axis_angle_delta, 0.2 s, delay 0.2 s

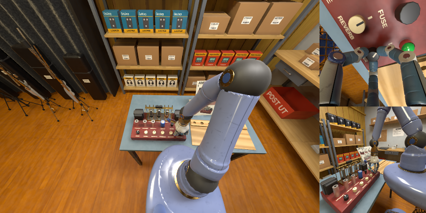R 333 10 78, 0 0 -100, 59 -81 0, 18, tips 0 -17 146, 16 7 146, -13 9 146. Base. Head 0 52. Camera 15 151 794, 61 0 -79, 0 -100 0

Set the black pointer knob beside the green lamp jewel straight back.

position: 0.1 0.0 -0.1; rotation: 0.00 0.01 -1.00 8.6; gripper: 0.3; thumb: 0.0 1.3 -0.6; index: -2.0 -0.6 -1.0; middle: 1.4 -1.4 -1.0
base: 0.0 0.0 0.0
